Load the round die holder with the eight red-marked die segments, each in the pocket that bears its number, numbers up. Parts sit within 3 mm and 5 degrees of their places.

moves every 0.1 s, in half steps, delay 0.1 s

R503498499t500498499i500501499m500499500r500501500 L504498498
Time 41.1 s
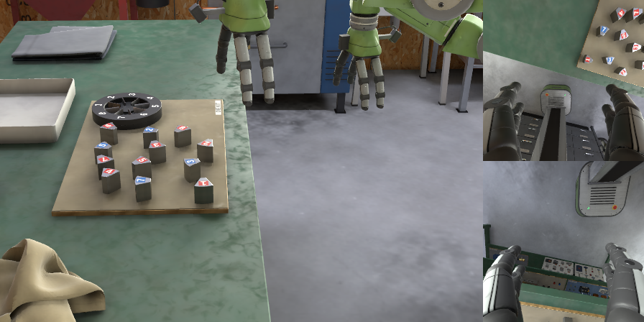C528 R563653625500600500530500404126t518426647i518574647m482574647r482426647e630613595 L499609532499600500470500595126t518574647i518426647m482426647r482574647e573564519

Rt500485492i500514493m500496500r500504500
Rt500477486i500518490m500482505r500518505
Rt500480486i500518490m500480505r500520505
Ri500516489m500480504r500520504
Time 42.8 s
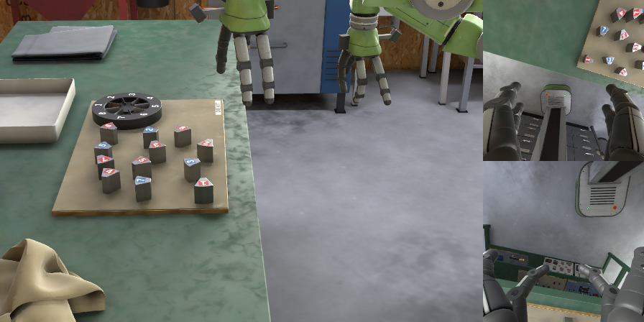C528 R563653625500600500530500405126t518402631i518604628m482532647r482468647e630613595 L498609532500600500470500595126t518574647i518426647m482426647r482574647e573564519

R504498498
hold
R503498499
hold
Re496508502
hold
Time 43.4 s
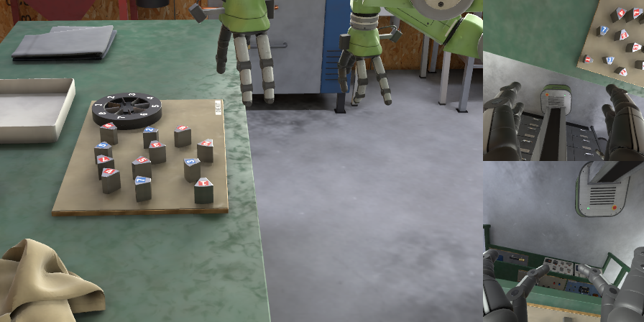C528 R563653625500600500530500405126t518402631i518604628m482532647r482468647e630613595 L498609532500600500470500595126t518574647i518426647m482426647r482574647e573564519

hold
hold
hold
hold
B501499500
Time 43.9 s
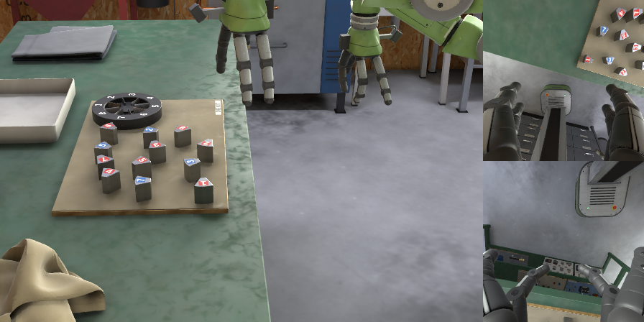C528 R563653625500600500530500405126t518402631i518604628m482532647r482468647e630614595 L498609532499600500470500595126t518574647i518426647m482426647r482574647e573565519

B506494500
B513487500
B522478500
B529470500
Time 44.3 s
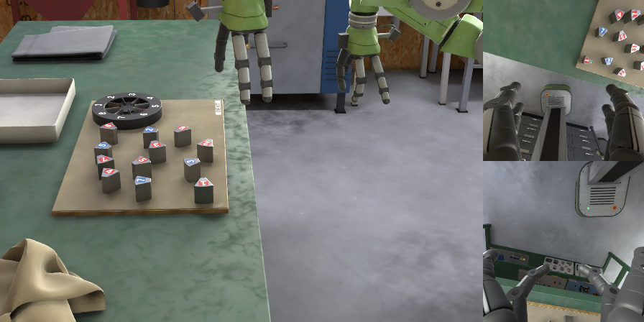C528 R561652626500600500530500404126t518402631i518604628m482532647r482468647e627614596 L497608532499600500470500595126t518574647i518426647m482426647r482574647e570564520

B536463500
B541458500
B546454500
B548451500
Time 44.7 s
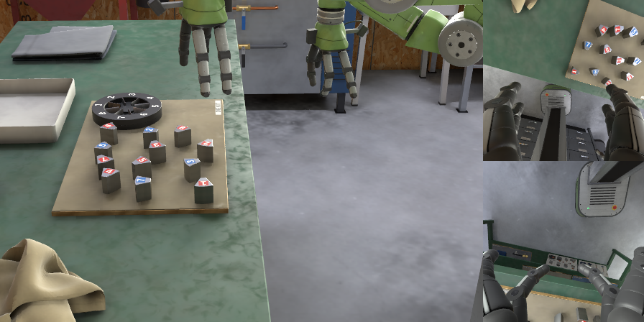C528 R540653637500600500530500405126t518402631i518604628m482532647r482468647e603614609 L475609544499600500470500595126t518574647i518426647m482426647r482574647e546564532

B549450499
B549450499
B548452500
B545455500
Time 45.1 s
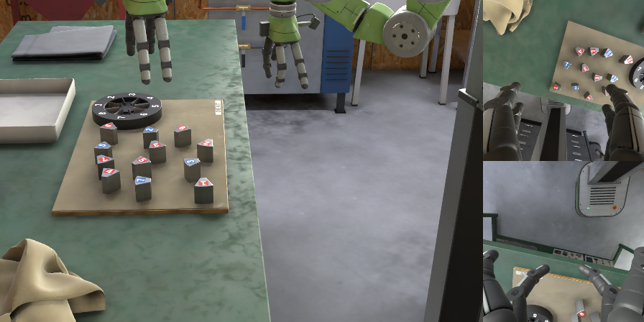C528 R514653651500600500530500404126t518402631i518604628m482532647r482468647e578614622 L449609557499600500470500595126t518574647i518426647m482426647r482574647e521565546

B541459500
B536464500
B529471500
B521478500
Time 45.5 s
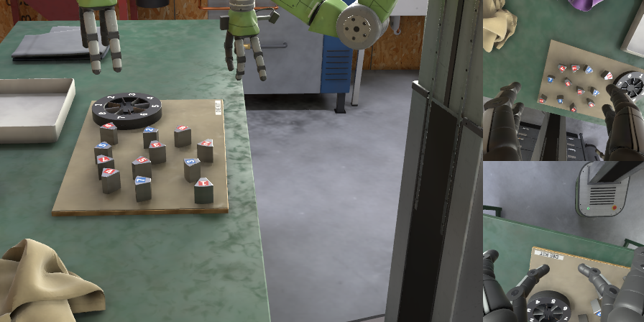C528 R493653661501600500530499404126t518402631i518604628m482532647r482468647e559614631 L428609568500600500470500595126t518574647i518426647m482426647r482574647e502565555

B513486500
hold
hold
hold
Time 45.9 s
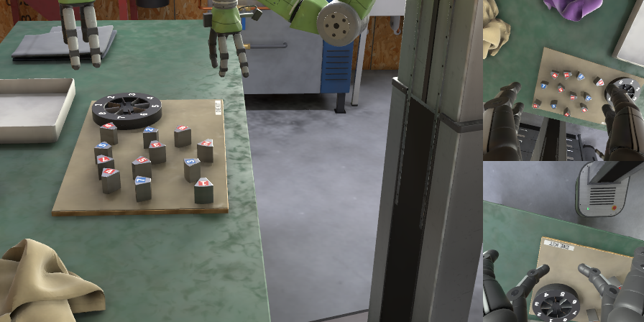C528 R488653665500600500530499404126t518402631i518604628m482532647r482468647e555614634 L422609571500600500470500595126t518574647i518426647m482426647r482574647e498565558

hold
hold
hold
hold
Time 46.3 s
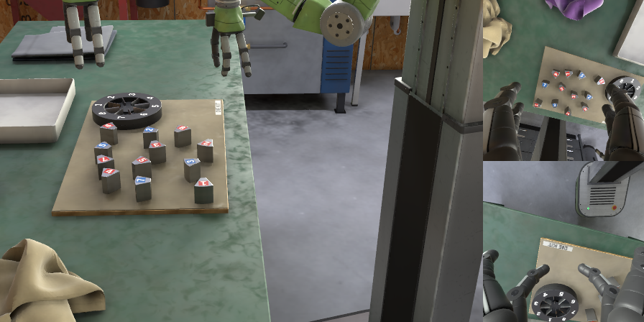C528 R488653664500600500530500404126t518402631i518604628m482532647r482468647e554614634 L424609570499600500470500595126t518574647i518426647m482426647r482574647e498564558

hold
hold
hold
R505498496
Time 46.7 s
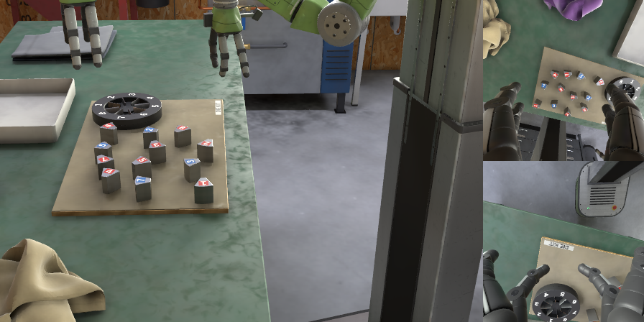C528 R488653664500600500530500404126t518402631i518604628m482532647r482468647e555614634 L423609571499600500470500595126t518574647i518426647m482426647r482574647e498565558

R500500488 L505498489500498500500
R499500476 L505498477500496500500
R499498452501502498500 L506498457500492500500
R499498426501504498500e520496506 L512496436500490500500
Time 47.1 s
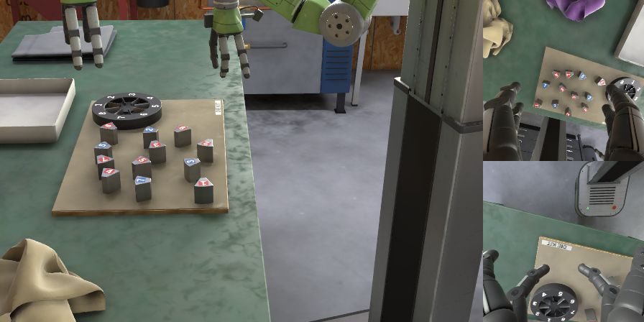C528 R488653661500600500529500404126t518402631i518604628m482532647r482468647e556614634 L424609568500600500468500595126t518574647i518426647m482426647r482574647e498566555

R498500402501504498500 L520498411500486500500
R497502385498504499500 L527498394500482500500
R498506376498506499500 L533500388500478500500
R496508372499508497500 L536498390500478500500
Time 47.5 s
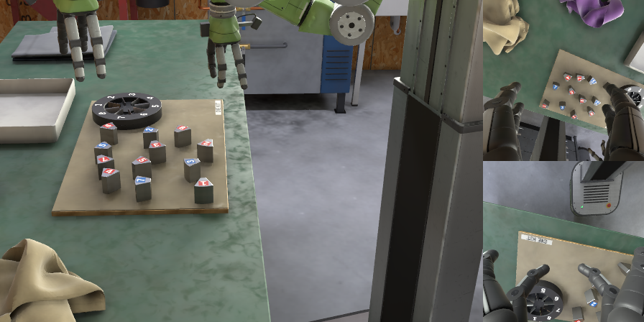C528 R487654641502600501526501404126t518402631i518604628m482532647r482468647e559615638 L427609550499600500458500591126t518574647i518426647m482426647r482574647e502571545

R496510372498508496500 L540500391500478500500
R495512374498508496500 L545498391499478497500
R495512374498510496500 L548498393499478497500
R496514372498512496500 L553496397499478497500
